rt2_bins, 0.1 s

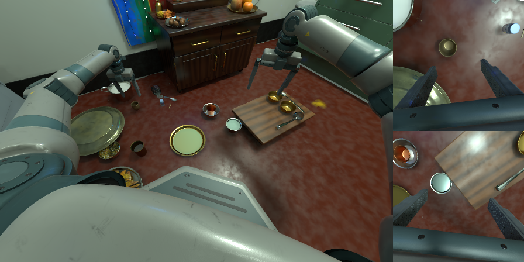R 707 -139 334, 0 0 -100, -2 -100 0, 128. L 644 625 162, 0 0 -100, 34 -94 0, 92. Camera 121 22 743, 53 16 -83, 29 -96 0

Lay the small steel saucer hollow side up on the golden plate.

0 127 131 124 128 128 120 0 128 128 128 128 128 128 71
